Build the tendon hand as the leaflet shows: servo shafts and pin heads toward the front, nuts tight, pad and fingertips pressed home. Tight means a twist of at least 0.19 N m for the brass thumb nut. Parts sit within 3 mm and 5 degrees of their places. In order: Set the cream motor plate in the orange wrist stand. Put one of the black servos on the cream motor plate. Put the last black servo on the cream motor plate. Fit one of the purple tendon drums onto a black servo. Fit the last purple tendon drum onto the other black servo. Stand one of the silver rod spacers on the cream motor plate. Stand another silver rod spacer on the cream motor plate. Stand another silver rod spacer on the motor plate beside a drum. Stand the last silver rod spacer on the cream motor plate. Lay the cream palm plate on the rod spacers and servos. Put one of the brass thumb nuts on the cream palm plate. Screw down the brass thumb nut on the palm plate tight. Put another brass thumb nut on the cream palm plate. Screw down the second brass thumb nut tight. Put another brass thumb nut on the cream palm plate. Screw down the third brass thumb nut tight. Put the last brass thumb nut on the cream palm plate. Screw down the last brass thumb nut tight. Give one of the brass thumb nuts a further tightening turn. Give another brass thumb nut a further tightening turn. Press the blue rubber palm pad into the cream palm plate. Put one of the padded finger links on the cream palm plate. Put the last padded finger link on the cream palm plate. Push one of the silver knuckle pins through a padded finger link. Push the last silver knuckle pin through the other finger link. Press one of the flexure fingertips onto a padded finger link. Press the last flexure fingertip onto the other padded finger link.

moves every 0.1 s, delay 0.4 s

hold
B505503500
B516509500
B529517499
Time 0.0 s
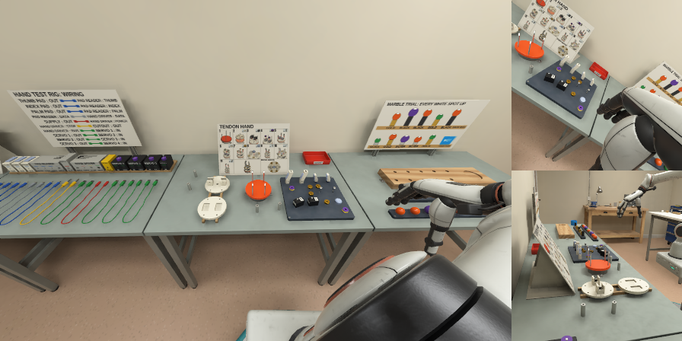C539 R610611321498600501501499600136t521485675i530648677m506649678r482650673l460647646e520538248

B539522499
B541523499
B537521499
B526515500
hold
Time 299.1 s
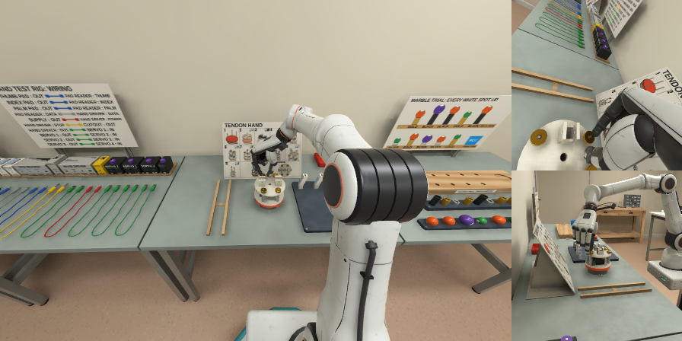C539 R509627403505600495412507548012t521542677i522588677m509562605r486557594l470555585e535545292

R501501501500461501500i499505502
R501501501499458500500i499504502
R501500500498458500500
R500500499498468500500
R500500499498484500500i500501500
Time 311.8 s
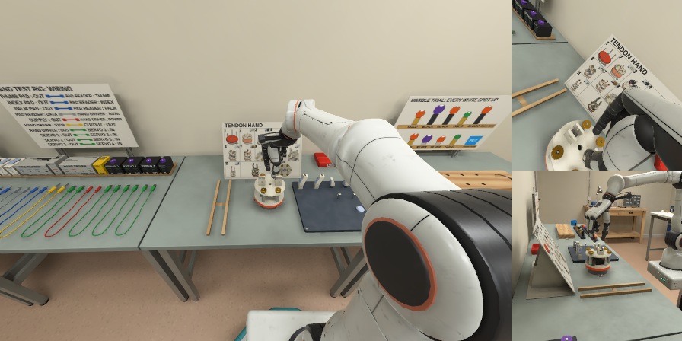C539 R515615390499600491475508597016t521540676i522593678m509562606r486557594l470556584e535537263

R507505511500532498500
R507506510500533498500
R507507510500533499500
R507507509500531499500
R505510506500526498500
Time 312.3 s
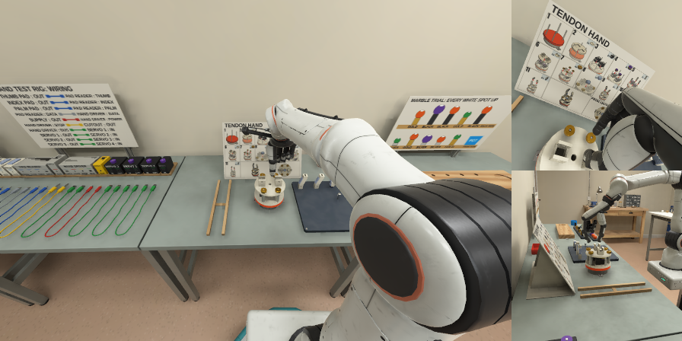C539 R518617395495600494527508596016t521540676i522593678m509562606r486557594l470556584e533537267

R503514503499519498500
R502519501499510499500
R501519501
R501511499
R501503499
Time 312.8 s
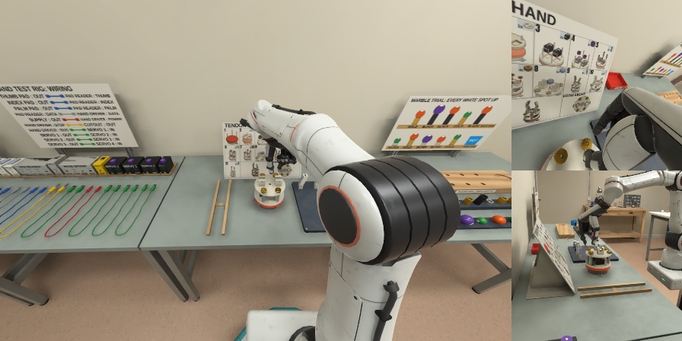C539 R520621400492600498576507565016t521540676i522593678m509562606r486557594l470556584e529540280

hold
hold
R498500502t500503500i500498500
R496501503t500504500i500497500
R494501499t500504500
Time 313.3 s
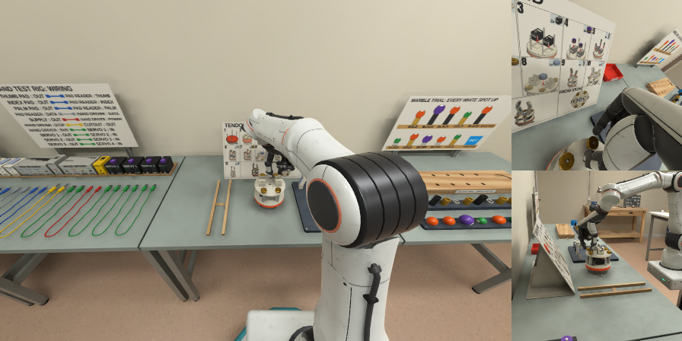C539 R521628401493600497581507558016t521540676i522593678m509562606r486557594l470556584e528542284

R494499493t500503500i500497500
R496498490501500500500t500502500i500497500
R499498490t500502499i500496499m500500499
R502499490t501511497i502484496m500500496r500500497l500500498
R504499491t502521493i504472491m500499495r500500496l501500496
R506498493t503526490i506464487m500500495r500500496
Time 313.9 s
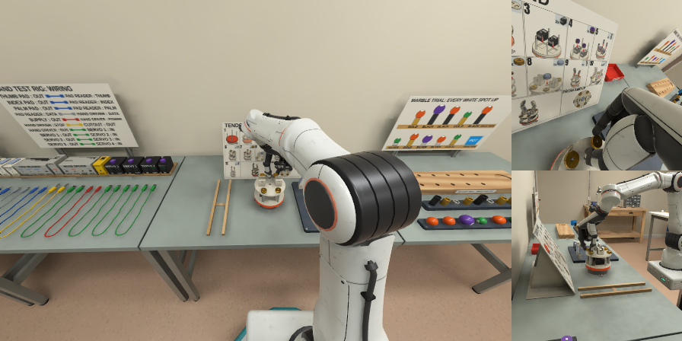C539 R518628401493600497581507558011t521544676i522592678m509561606r486557594l470556584e527542284

R507498495t502519493i505466488m500500495r500500496l501501496
R507500499t502517494i505468488m500500495r500500496l501501496
R506502504t500515494i503473490m500500496r500501496
R501504508t500514495i503483494m500500496r500501496l500501497
R496504510t500510496i501489496m500500496r500501496l500501497
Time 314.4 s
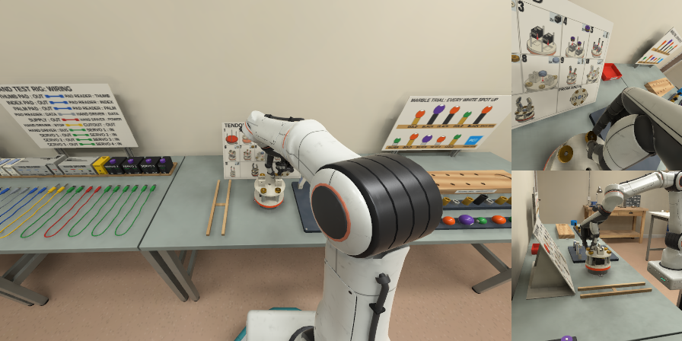C539 R521627398493600498581506558000t523562671i523589677m509561600r486557590l470556580e528540280

R493505510t503505498i501495498m500500496r499501496l500501497
R490505508t506500500i499501500m500501496r499501496l500501497
R487504503t509497502i499506502r499501497
R486504497t510495503i499508503m500502498r500502498l500501499
R492506492t503494502i499505502m500501500
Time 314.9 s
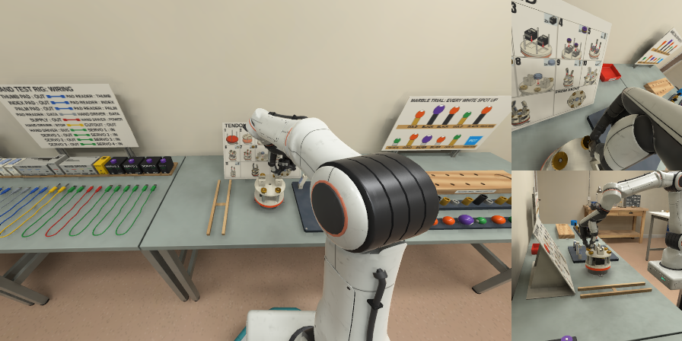C539 R522627401493600498581507558000t514557673i524575674m509562593r486558583l470558575e528542284

R497507490t500492502i499505502m499499512r500498510l501497509
R500508490i499503502m499498512
R502508489
R506508490m500500503r500500503
R508508493t500496501i499502501m500500503r500500503l500500503
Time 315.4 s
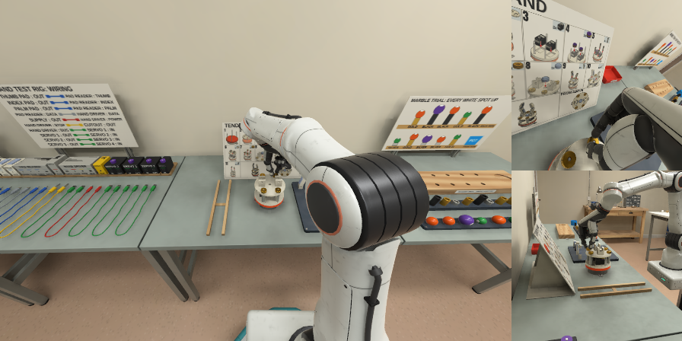C539 R519626401494600499581505558001t522552675i523586677m509563589r486560580l469559572e527541283

R508508498t500493501i498507501m500500503r500500503
R507507502t500494500i498510501m500501503r500500503
R502503506i498507500l501500501
R498499507i500501499m500500501
R497500504i500498499
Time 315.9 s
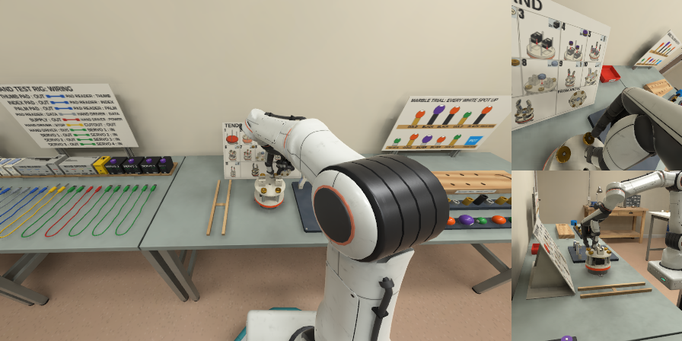C539 R521625398494600499581505558008t521545677i522587678m509561603r486557592l470556583e528540280

hold
Ri500499500
hold
R501496499t500497500i500503500
R501483499499499499500t500495500i500505500
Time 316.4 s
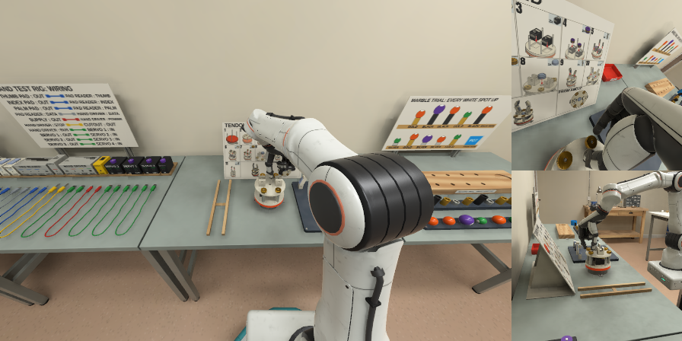C539 R521627400493600498581507558017t521540676i521594678m509562606r486557594l470556584e528541283

R504471499498497497500t500496500
R517472493497494493500
R532482487495491490500
R540497484494490490500
R543508485494489489500
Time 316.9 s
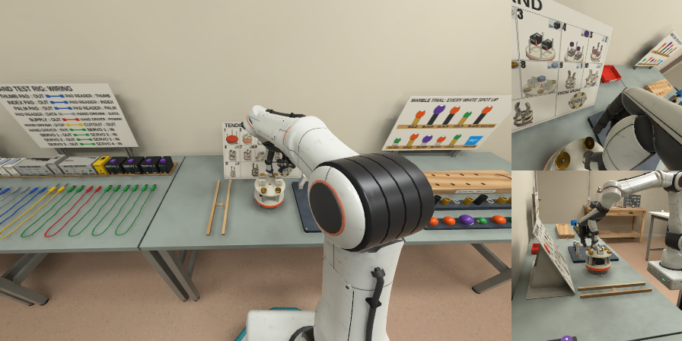C539 R521621400495600496580506560022t521536676i522597678m509562606r486557594l470556584e528541282

R545516485494489489500
R545517485494490489500
R544517484494490489500
R542516484494490488500
R542517485494489488500
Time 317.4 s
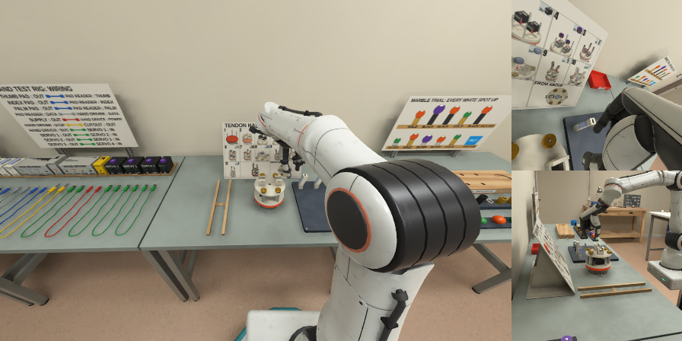C539 R540619393513598488569500572023t521535677i522598678m509562606r486557594l470556584e531539277

R541517487495489489500
R543519486495490489500
R544519485495490488500
R543520484495489488500
R542521483495489489500
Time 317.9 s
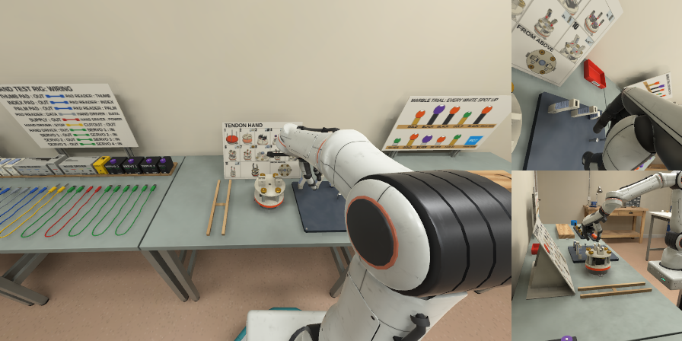C539 R565628385536591481553497585023t521535677i522598678m509562606r486557594l470556584e534538271

R542520484495490489500
R541518486495490489500
R534517489496491491500
R525515491497494494500
R514509495499497496500
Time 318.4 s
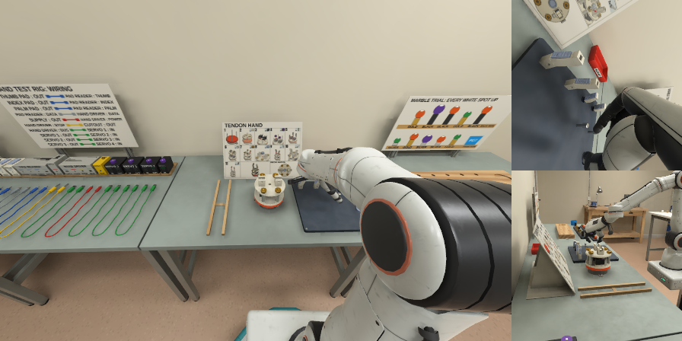C539 R592640375559578480533499594023t521535677i522598678m509562606r486557594l470556584e537537268

hold
hold
hold
hold
hold
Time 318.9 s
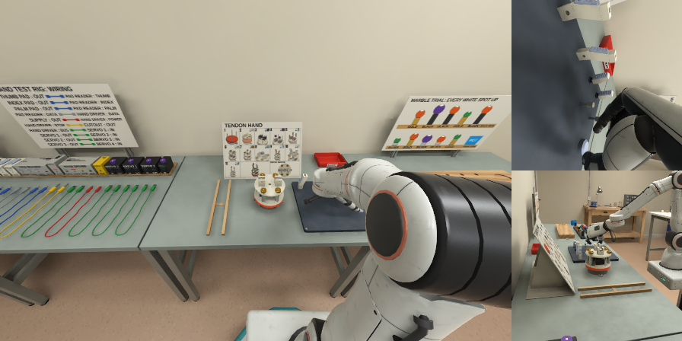C539 R604646371568571482524501597023t521535677i522598678m509562606r486557594l470556584e538538269

R508508497
R515515495
R517517494500499500500
R513512496
R508506497
R502502498
